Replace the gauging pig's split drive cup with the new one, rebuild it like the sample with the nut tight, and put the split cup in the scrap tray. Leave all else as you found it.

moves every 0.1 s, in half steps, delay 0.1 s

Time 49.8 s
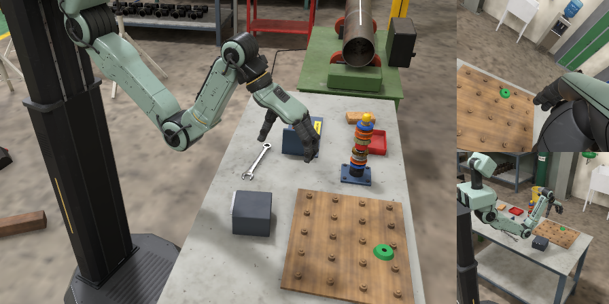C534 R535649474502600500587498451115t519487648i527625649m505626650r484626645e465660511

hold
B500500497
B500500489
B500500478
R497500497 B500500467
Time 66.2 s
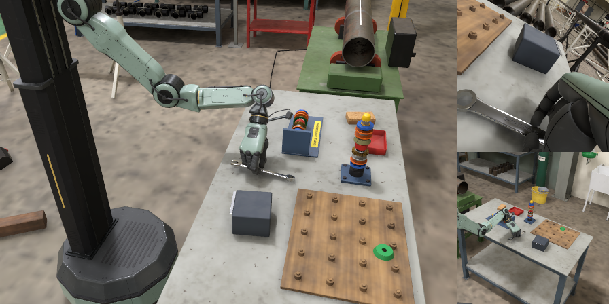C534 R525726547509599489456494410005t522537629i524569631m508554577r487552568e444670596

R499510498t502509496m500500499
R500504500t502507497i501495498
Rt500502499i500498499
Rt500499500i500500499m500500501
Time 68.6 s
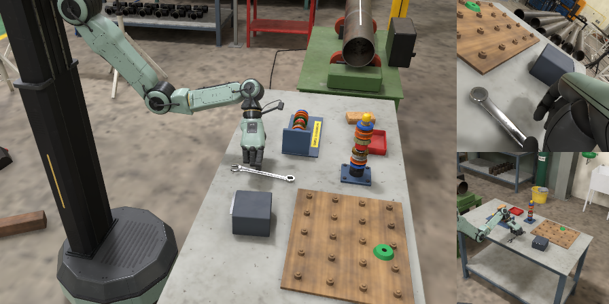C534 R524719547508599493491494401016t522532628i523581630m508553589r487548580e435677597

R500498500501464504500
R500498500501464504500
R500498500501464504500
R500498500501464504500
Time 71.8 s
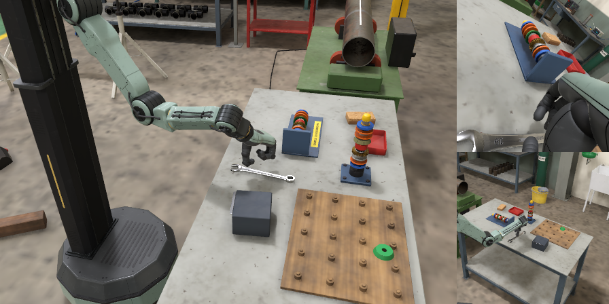C534 R521717547503600503580496560016t522532628i523581630m508553589r487548580e429674572

R500498500500464500500
R500500500502464499500
R498502501502464499500
R497506499502464499500
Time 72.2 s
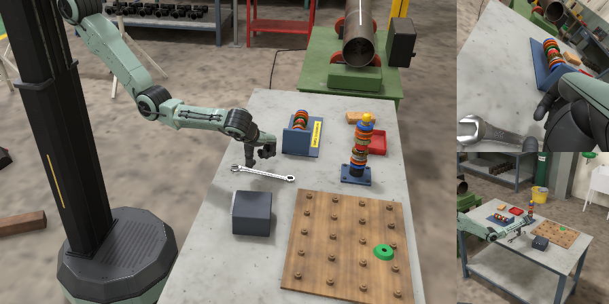C534 R521717547502600504560495580016t522532628i523581630m508553589r487548580e435667567

R500512500502464499500
R500522500500470500500
R498528501500480500500
R498518501499490498500
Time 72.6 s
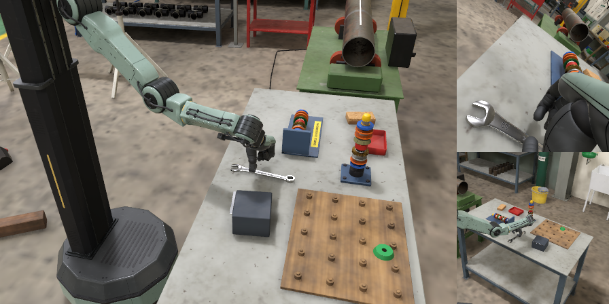C534 R521721547502600506538494592016t522532628i523581630m508553589r487548580e442658563

R500504500
hold
hold
hold
hold
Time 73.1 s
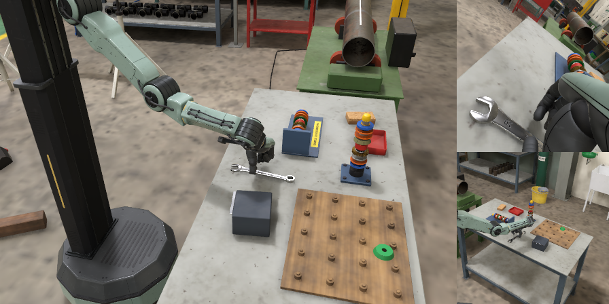C534 R521722547502600506536494593016t522532628i523581630m508553589r487548580e443656562

R501500502
hold
hold
hold
R504510499
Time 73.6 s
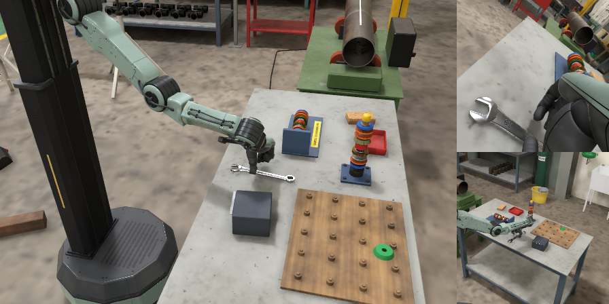C534 R521722547502600505536494593016t522532628i523581630m508553589r487548580e443656563

R506522498501500502500
R506524500
R504520501
R500518500
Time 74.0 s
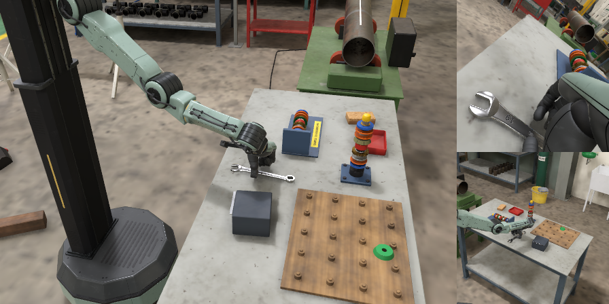C534 R522727547501600506536494593016t522532628i523581630m508553589r487548580e445653561

R500514500
hold
R502502499
Rt500501500i500499500
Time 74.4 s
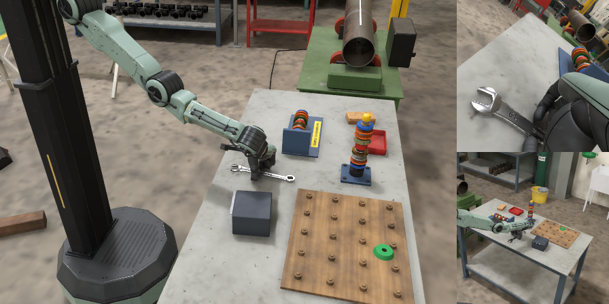C534 R522729547501600506536494593016t522532628i523581630m508553589r487548580e446651561

Rt500504501i500496501
R498500501
Rt500504500i500495500
Ri501494500
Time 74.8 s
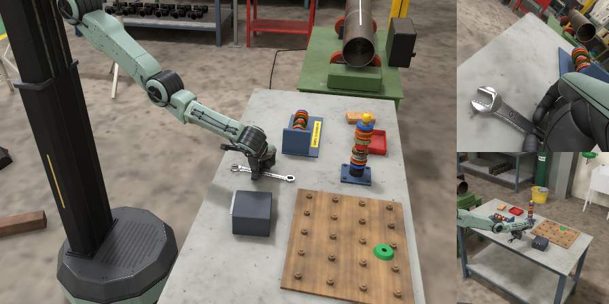C534 R522729547501600506536494593011t522535629i523578631m508553589r487548580e446651561

hold
Rt500502500i500495500
Rt500497500i500495500
Rt500499500i500498499
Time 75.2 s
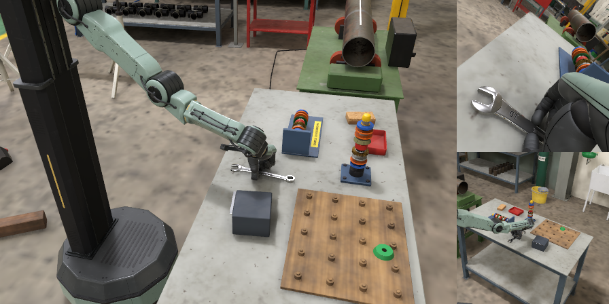C534 R522729547501600506536494593007t522537629i524572631m508553589r487548580e446651561

Rt501502498i501497497m500500498r500501498
Rt501507498i501496497m500500496r500500496
Rt501505498i501497498
Rt500502499i500498499m500500496r500500496
Rm500500496r500500497
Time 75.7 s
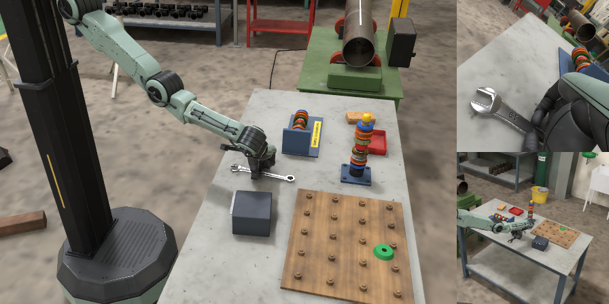C534 R522729547502600506536494593006t522537628i524571630m508553586r487548576e446651561

Rm500500496r500500497
Rr500501498
hold
hold
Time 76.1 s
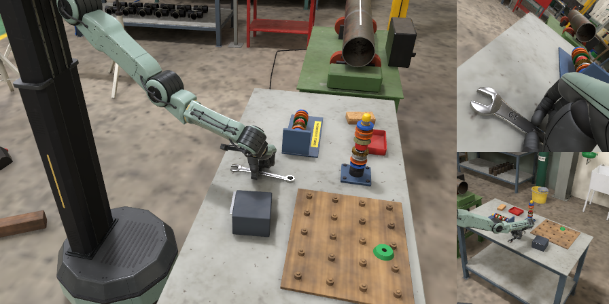C534 R522729547502600506536494593005t522538628i524571630m508553581r487549572e446651561

R501492502
R501482502
R502472499t500503499i501496499m500500501
R500462500t500504499i501495499m500500499
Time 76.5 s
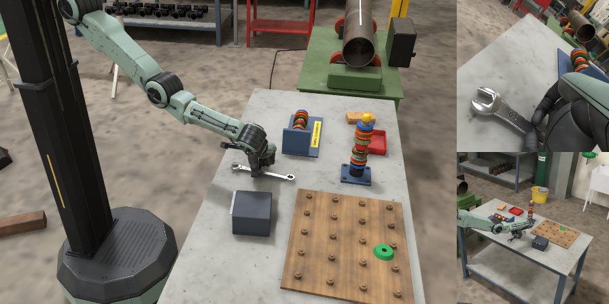C534 R522727547501600506536494593006t523538628i524571630m508553581r487549572e446652561

R500446500499506498500t500505498i501494498r500501499
R501432504499510498500t500506498i501494498m500500498r500501498
R503424508497516499500t500507497i501493497m500501497r500501497
R504424511497522499500t500508497
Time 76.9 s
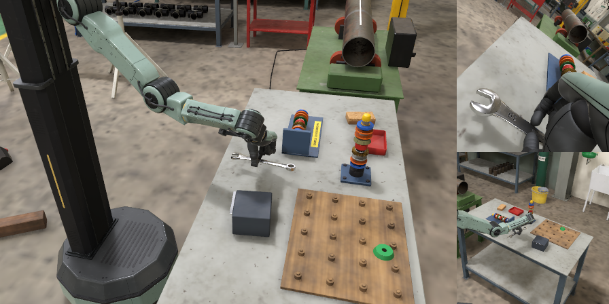C534 R523714547503600505541495591005t522538629i524570631m508553580r487550571e442658563

R505424515497526499500m500501497r500501498
R510418518496530499500
R514414523496534499500
R523432534497536497500
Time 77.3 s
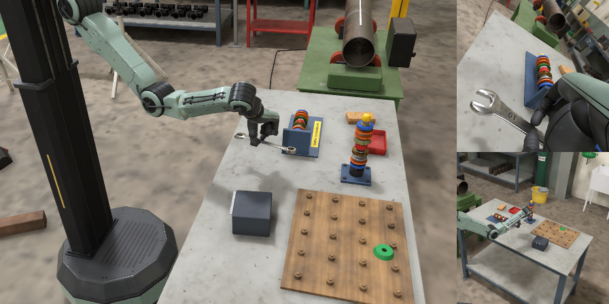C534 R524696551505600500560497580005t522538629i524571632m508554576r487551568e439664567

R535454545495536498500
R547476554495536498500
R553490560495536498500
R554498562495536498500
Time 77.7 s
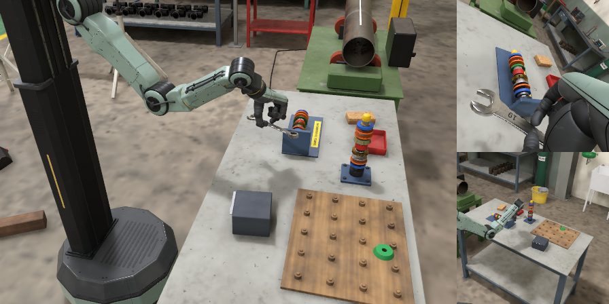C534 R534687563506600495582498557005t522538629i524571632m508554576r487552568e441667578

R554498564494536496500
R554500564492536496500
R556500563492538496500
R558500562494536496500
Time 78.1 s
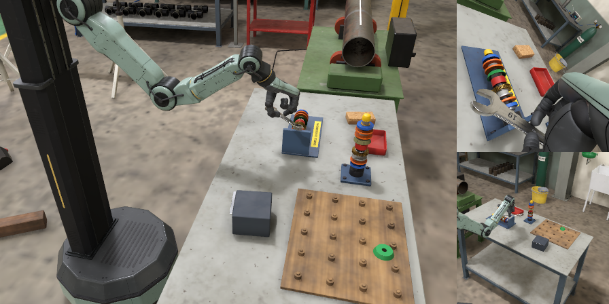C534 R545687575505599489594499535005t522538629i524571632m508554576r487552568e443668587

R556500563494536496500t500507497i501492495r500500499
R556500563492536496500
R557500565492536494500
R555500565492536494500
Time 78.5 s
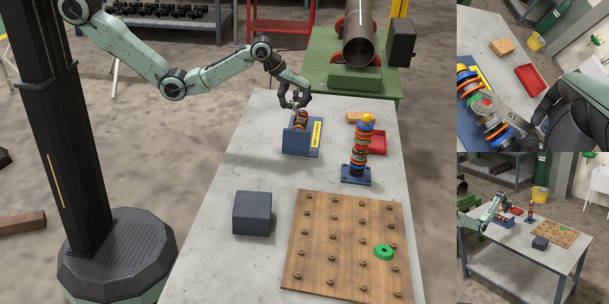C534 R558687589503599484600498507005t522538629i524571632m508554576r487552567e449665599

R554498564492536496500
R553498560492534496500
R546498552494528496500
R526498531497516497500
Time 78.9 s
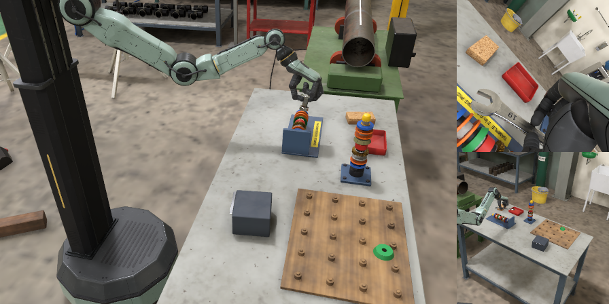C534 R570687603500598479598495481005t522538629i524571632m508554576r487551567e457656611

hold
hold
hold
hold
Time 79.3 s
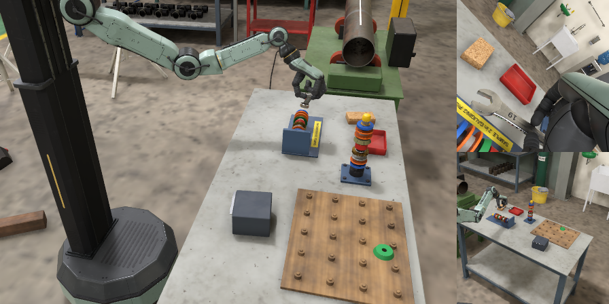C534 R572687605500598478597494476005t522538629i524571632m508554576r487551567e460652615

hold
B503500501
B511500500
B521500500
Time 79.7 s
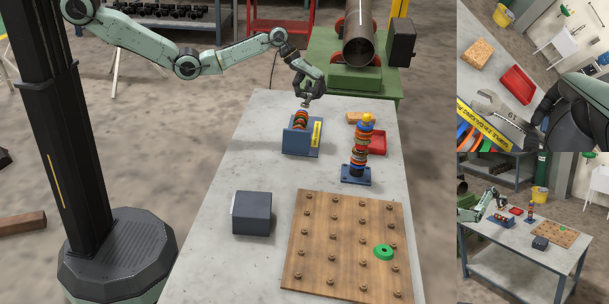C534 R573687605501598478597494477005t522538629i524571632m508554576r487551567e460652614

B532500500
B542500500
B549500499
B553500499
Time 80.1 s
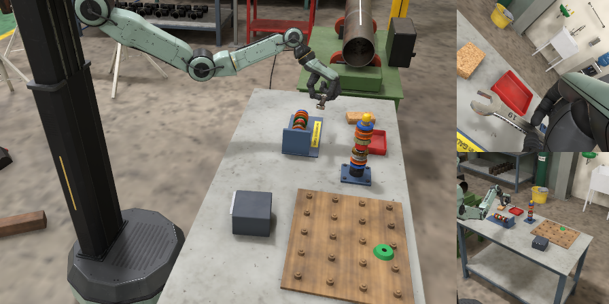C534 R588687601501598478597494476005t522538629i524571632m508554576r487551567e473652611

B555500499
B555500500
B553500500
B548500499
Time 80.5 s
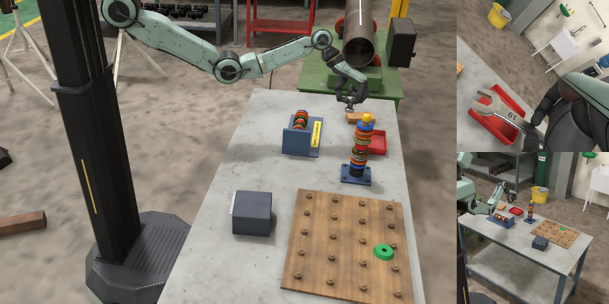C534 R612687595501598478597494476005t522538629i524571632m508554576r487551567e497652605

B541500499
B531500500
B521500500
B509500500
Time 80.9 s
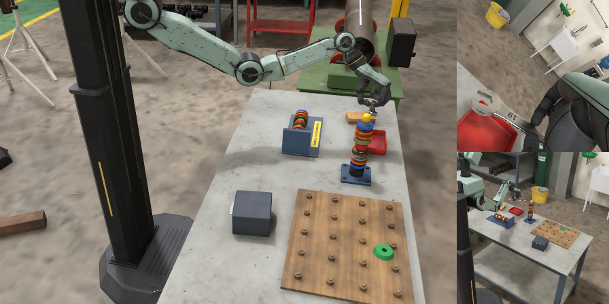C534 R628688590500598478597495476005t522538629i524571632m508554576r487551567e515652600

hold
hold
hold
hold
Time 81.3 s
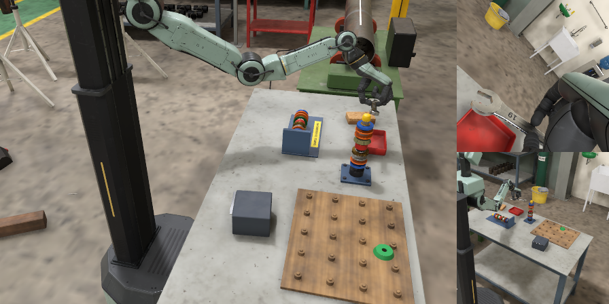C534 R628687590501598478597494476005t522538629i524571632m508554576r487551567e517652600

hold
Rt500506498i502491495
hold
hold
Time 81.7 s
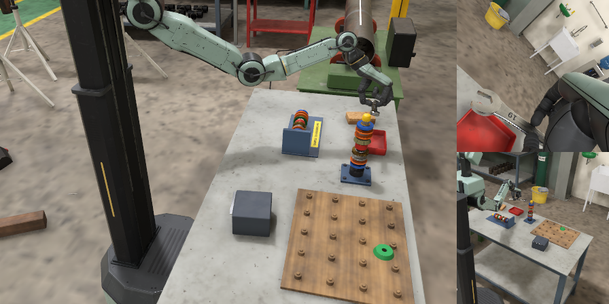C534 R629687590500598478597494476005t522538629i524570632m508554576r487551567e517652600

hold
R502518487
R501540474
R501560461
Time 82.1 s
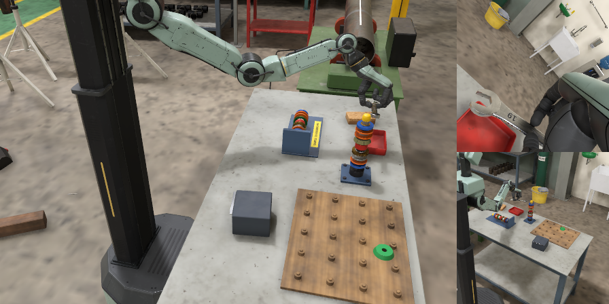C534 R629691588500598478597494476006t522537629i524570632m508554576r487551567e516653599

R505574454
R504578456
R503574467
R502564480
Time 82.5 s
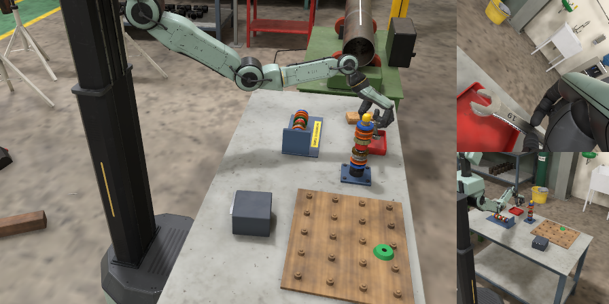C534 R630708578500598478597495476006t522537629i524570631m508554576r487551567e515654594

R499550492
R499526496
hold
hold
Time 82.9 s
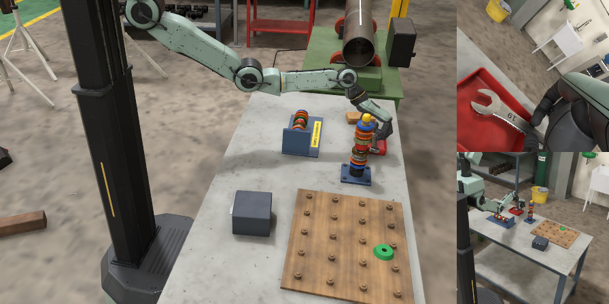C534 R630715577500598478597494476006t522537629i524570631m508554576r487551567e515655593

hold
hold
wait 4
R500514500
R500530500500502500500
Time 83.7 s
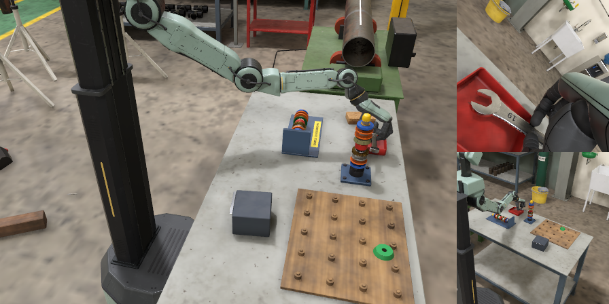C534 R630716577501598478597494476006t522537629i524570631m508554576r487551567e515655593

R498530501
R498522501
R498512501
R500502500t500505498i501494497
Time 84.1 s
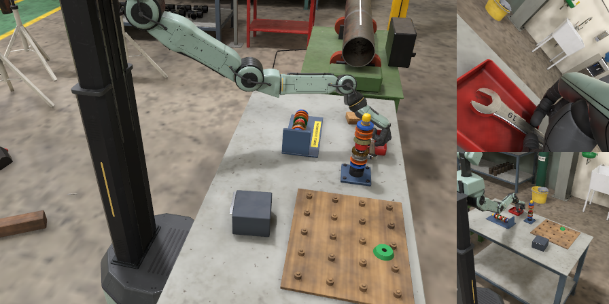C534 R630722577500598478597494475006t522537629i525570631m508554576r487551567e516654593

Rt500502499i500498499
Rt500499500i500501500
hold
Rt500499500i500502500
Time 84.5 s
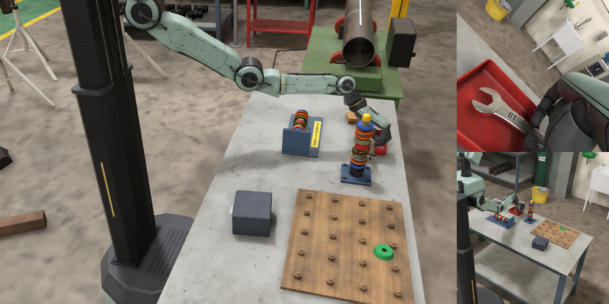C534 R630722577500598478597494475007t523536630i524570631m508554576r487551567e516654593

Rt500499500
Rt500497500i499504500m500500501r500499501
Rt500494500i499508500m500499506r500498506
Rt500494499i499509499m500500507
